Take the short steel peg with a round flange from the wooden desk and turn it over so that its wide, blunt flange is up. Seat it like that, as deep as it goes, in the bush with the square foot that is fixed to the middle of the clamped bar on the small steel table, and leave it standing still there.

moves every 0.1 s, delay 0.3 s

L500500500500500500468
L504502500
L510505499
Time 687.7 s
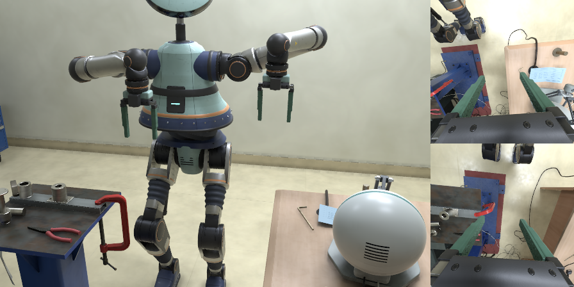C521 R446609543501600499598499480080e393563588 L552601558499600500598501481080e593541617

L518508498499499500500
L526512498499498500500
L531515497499496500500e511525512
L535518496498494499500e506509516
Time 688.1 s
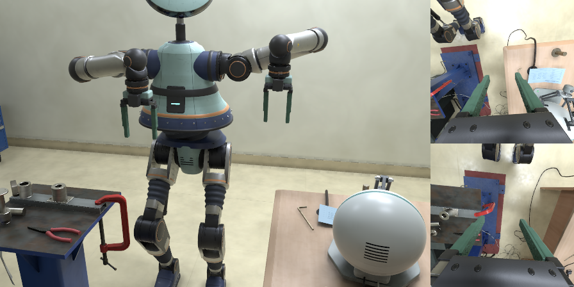C521 R446609543501600499598499480080e393563588 L555602558499600500598500481053e594543618

L538519496496493499500e502493521
L542520496495491499500e500488522
L546523495495490499500e498487517
L548525494495489499500e498491513
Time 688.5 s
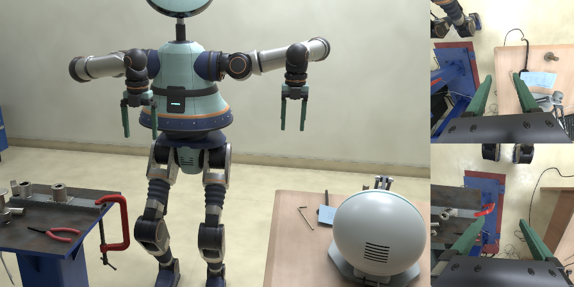C521 R446609543501600499598499480080e393563588 L569609557500600497599500488048e598552623

L546524494494488498500
L546525494493487498500
L545526493493487498500
L545527492493486498500
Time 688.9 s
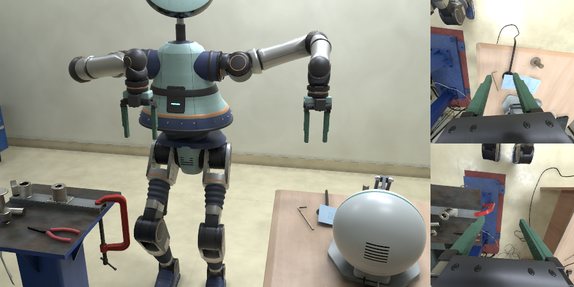C521 R446609543501600499598499480080e393564588 L589619554502599489600498503048e598547631

L543528492492484499500
L538527492491484499500
L533525492492484498500
L525521492493486498500
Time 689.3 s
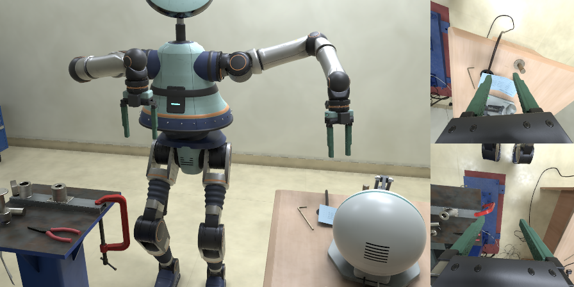C521 R446609543501600499598499480080e393564588 L608631551507598480597497524048e598548632

L519519493494489498500
L514517495496493499500
L509515496
L505510496
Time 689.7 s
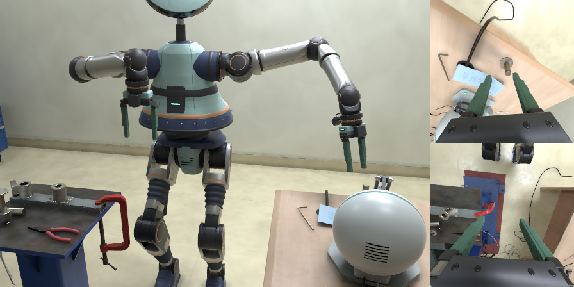C521 R446609543501600499598499480080e393564588 L621641548515595471590500544048e599553629

L502506498
hold
L500501500
hold
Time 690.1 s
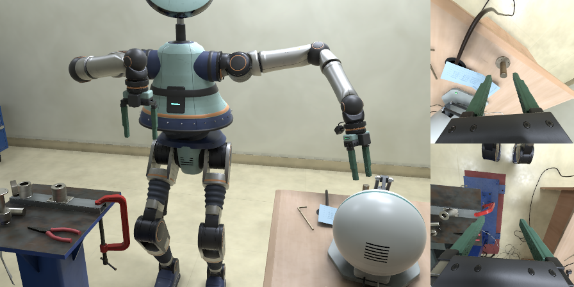C521 R446609543501600499598499480080e393564588 L625646547516594470588500548048e600557627

hold
L502506498
L504512495
L505519493
L506522491
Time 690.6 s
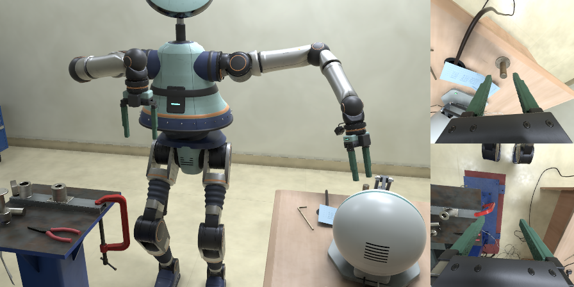C521 R446609543501600499598499480080e393564588 L625647547516594470588500548048e600557626

L505520492
L504517494500500500460
L502510496500500500460
L501505498500500500460
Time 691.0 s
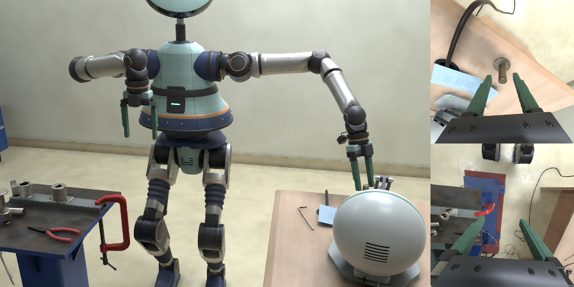C521 R446609543501600499598499480080e393564588 L627656543516594470588500548048e600563623

L501501499500500499466
hold
hold
R498503499499500498488 L495493500499500502500
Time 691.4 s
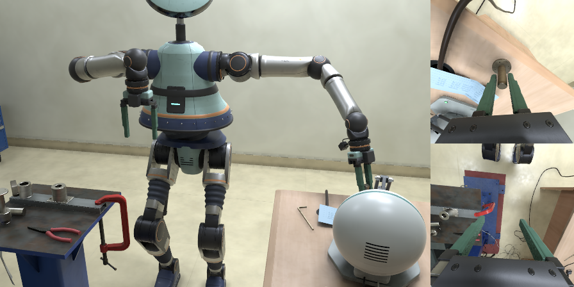C521 R446609543501600499598499480080e393564588 L628659542516594470588500548021e600568620

R496505499498501495500 L489486499499501504500
R495505498497502492500 L482482498499502507500
R497504498496502490500 L474483498498504511500
R499504498496502488500 L469484498497505515500
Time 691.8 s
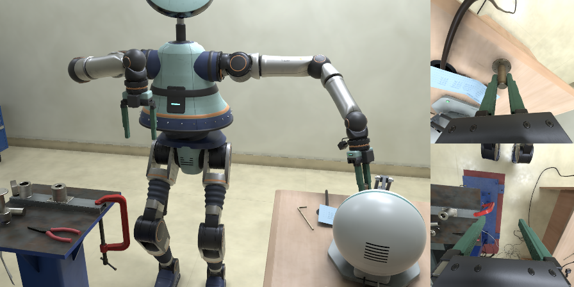C521 R446610543503600498598497480071e392564588 L627658542515594470588502548019e600567620

R500504498495502487500 L463484498497506517500
R500503497495502486500 L458484497498507517500
R501502497495502486500 L454484497498507517500
R501502497495503486500 L450484497497506517500
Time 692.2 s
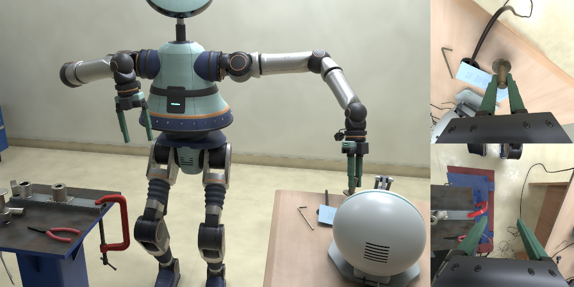C521 R445612542518598492595480478068e383569591 L615651541496594466589519542019e600563623

R502502497495503487500 L447483497497506517500
R502501497495502487500 L446484496498506517500
R503500497494502486500 L445485496498506516500
R503500497495503486500 L445484497497505515500
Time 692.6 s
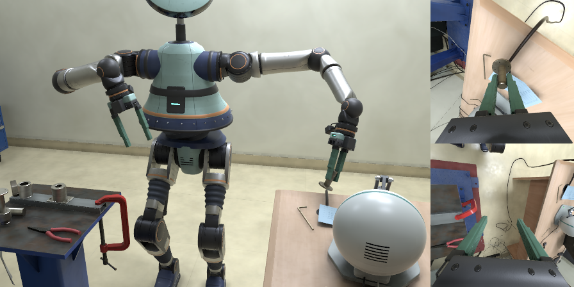C521 R445612540537591484588460476068e374575596 L595644540470588464584542533019e600562625

R503499497495503486500 L446484497497505515500
R504499497495502486500 L447485497498505515500
R504499497494502486500 L446485497498505515500
R505498498494502486500 L446484497498505515500
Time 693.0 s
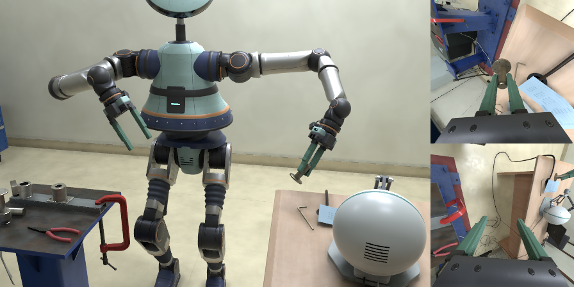C521 R446613539554580475577441477068e367582602 L571637538447577465574562525019e600562625

R505498498495503486500 L447484496498505514500
R506497497495503486500 L447484496498505514500
R506497497495502486500 L447484497498505514500
R506496497495502487500 L448483497498505514500
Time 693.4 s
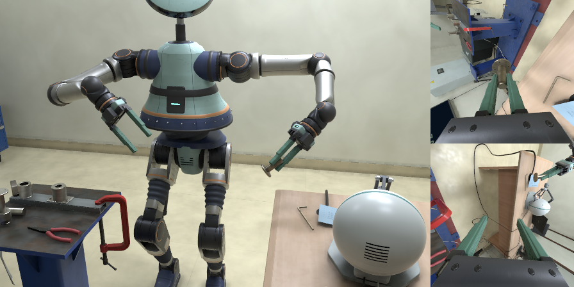C521 R448612538568565467563424481068e363590609 L547631536429562467560578517019e600566622

R507495497495502486500 L447483497498505514500
R508495497495502486500 L447482497497505514500
R507495497495503486500 L448482497497505515500
R508494497494503486500 L448481497498506515500
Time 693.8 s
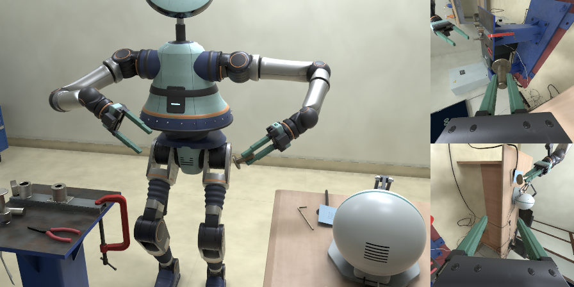C521 R451610537578547460545412485068e361597614 L524624535416545471544589511019e599573616

R508494497494502486500 L449481497498506515500e483535479
R508494497495502486500 L450479496497505516500e478543481
R508494498495503487500 L451480497498505516500e473546482
R508494498495503488500 L457481497498504512500e473539484
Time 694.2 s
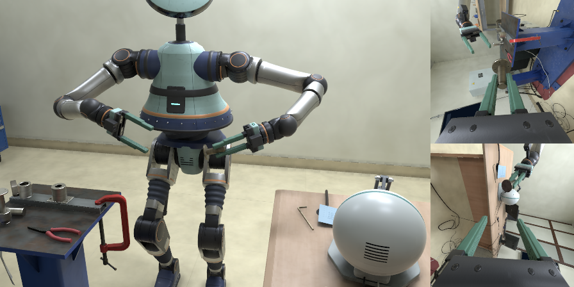C521 R454608535585527454526404491068e362605619 L501616533406525478524597505019e595583607

R508494498496502490500 L463483497499503509500e474532487
R508494497497501492500 L474487498499502505500e480521491
R508495498498501494500 L482491499499501503500e485514494
R507497499 L489494499e490509496
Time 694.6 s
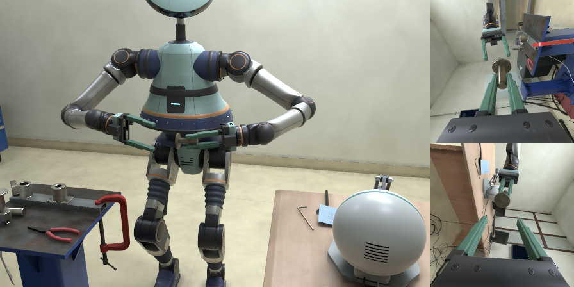C521 R458606534586507449507400497068e367614622 L481608531401504483504600501019e584601599

R505497500499500499500 L493496499e494506498
R503499500
hold
hold
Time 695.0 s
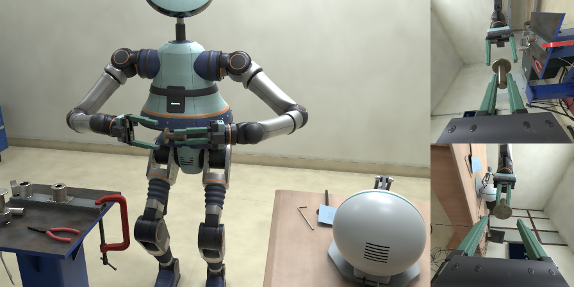C521 R461604533586500448500400500068e371619623 L474604530401500485500600500019e577608596

R506500499
R512500497500501500500
R516499495
R515499495
